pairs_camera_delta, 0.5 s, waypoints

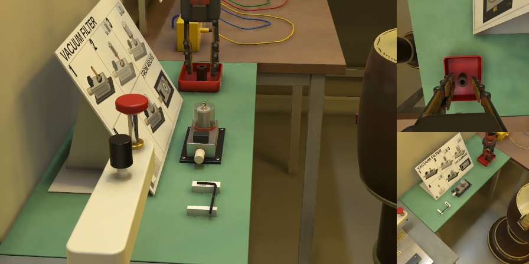R 8 -163 1622, 2 90 44, -100 -3 9, 44. Camera 616, -1 -90 -44

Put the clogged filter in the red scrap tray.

position x=+1 y=-31 z=-15 rotation rx=+0.1 ry=+0.0 rz=+0.0 grip=+34
